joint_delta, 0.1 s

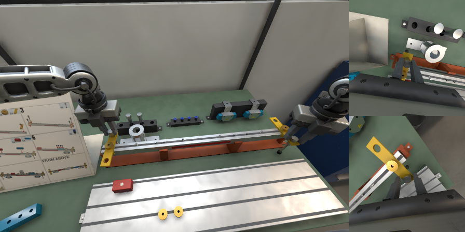R joints 70 92 -82 108 -93 78 46, 338 -460 113, 1 0 -100, -50 -87 0, 33. L joints 97 43 -108 104 -89 76 -120, 436 178 124, 0 0 -100, 0 -100 0, 19. Torso joints 448. Base. Head -7 46. Camera 120 -10 502, 69 -8 -72, -12 -99 0

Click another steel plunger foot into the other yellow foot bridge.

L489497496497490490501481 B500500500
